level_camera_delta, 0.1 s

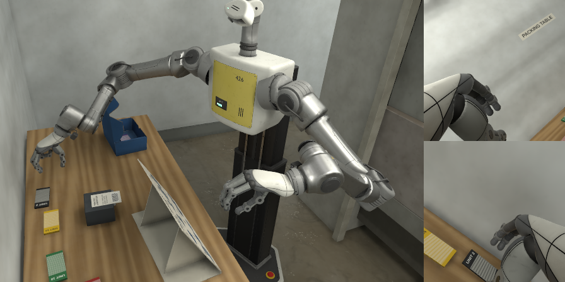R -607 830 1173, 0 100 0, -92 0 -40, 65, tips 12 10 134, 26 91 135, 7 92 135, -11 44 71. L 79 568 672, -63 77 -11, 76 64 12, 34, tips 15 -26 134, 25 -76 136, 6 -76 135, -11 -76 131. Base. Camera 1009, 2 50 87, 100 -5 0

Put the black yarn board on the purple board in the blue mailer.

R473531510500505501501t500499500i500500500m500500500r500500499 L500500500500500500501t500499500i500500500 B500500500
